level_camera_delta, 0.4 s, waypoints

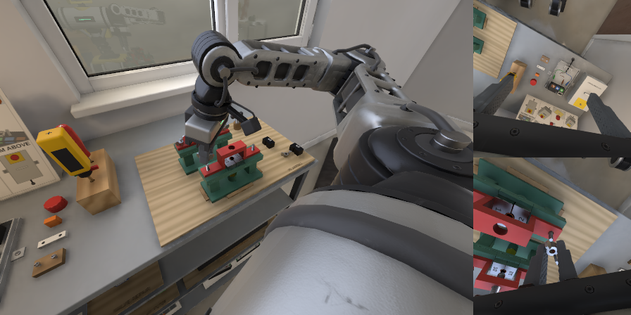R -71 273 293, -20 98 6, -28 0 -96, 15. L -378 -74 43, 0 100 0, -67 0 -74, 110. Base. Head -48 44. Camera 431, 0 69 72, 100 0 0

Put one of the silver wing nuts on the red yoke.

R501510501500500501485 L500500500 B500500500
